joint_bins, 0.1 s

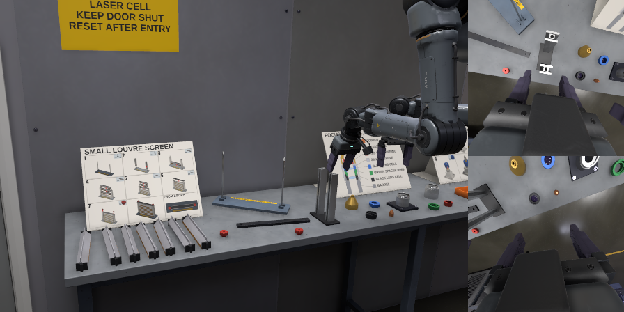R joints 9 -8 -38 84 -11 -96 49, 388 58 234, 0 0 -100, 0 -100 0, 94. L joints -18 -3 0 111 18 -70 -10, 396 271 225, 37 6 -93, 17 -99 0, 58. Torso joints 741. Base. Camera -921 941 643, 94 -20 -26, -21 -98 2

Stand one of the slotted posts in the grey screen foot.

128 128 128 128 128 128 128 255 129 127 129 125 127 130 128 157 128 128 128 128
